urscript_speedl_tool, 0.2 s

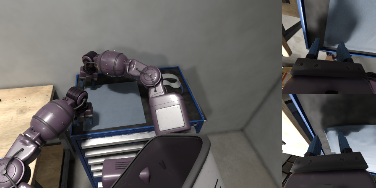R -292 761 809, -26 96 -6, 95 27 16, 50. L -253 761 547, 0 100 0, 99 0 17, 50. Camera 805, 2 72 69, 100 -3 0

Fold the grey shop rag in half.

speedl(in_tool([0.002, -0.032, -0.035, -0.20, 0.24, -0.11]), a=5) # right
rq_move(118) # right
speedl(in_tool([-0.009, -0.010, -0.046, 0.01, 0.20, 0.00]), a=5) # left
rq_move(119) # left
